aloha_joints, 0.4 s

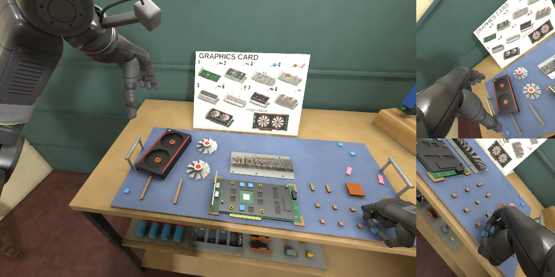R joints 113 94 -122 126 66 -41 21, 396 -358 17, 0 0 -100, 94 33 0, 2, tips 18 34 106, 19 59 108, 6 43 64, -10 41 58, -21 40 52. L joints 92 41 -41 111 65 -115 51, 488 208 303, 0 0 -100, -100 0 0, 96, tips 15 12 123, 21 -106 124, 4 -106 125, -13 -107 122, -28 -104 102. Torso joints 204. Base. Camera 146 12 515, 73 12 -68, 14 -99 -2
[1.606, 0.712, -0.722, 1.937, 1.132, -2.012, 0.888, 1.00, 0.015, 0.012, 0.123, 0.021, -0.106, 0.124, 0.004, -0.106, 0.125, -0.013, -0.107, 0.122, -0.028, -0.104, 0.102, 1.970, 1.641, -2.137, 2.192, 1.159, -0.716, 0.362, 0.02, 0.018, 0.034, 0.106, 0.019, 0.059, 0.108, 0.006, 0.043, 0.064, -0.010, 0.041, 0.058, -0.021, 0.040, 0.052, 0.204, 0.000, 0.000, 0.000]

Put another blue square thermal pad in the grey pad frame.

[1.606, 0.712, -0.722, 1.937, 1.132, -2.012, 0.888, 1.00, 0.015, 0.012, 0.123, 0.021, -0.106, 0.124, 0.004, -0.106, 0.125, -0.013, -0.107, 0.122, -0.028, -0.104, 0.102, 1.982, 1.645, -2.115, 2.201, 1.183, -0.746, 0.354, 0.00, 0.018, 0.038, 0.104, 0.019, 0.053, 0.105, 0.006, 0.044, 0.063, -0.011, 0.043, 0.056, -0.021, 0.041, 0.051, 0.204, 0.000, 0.000, 0.000]
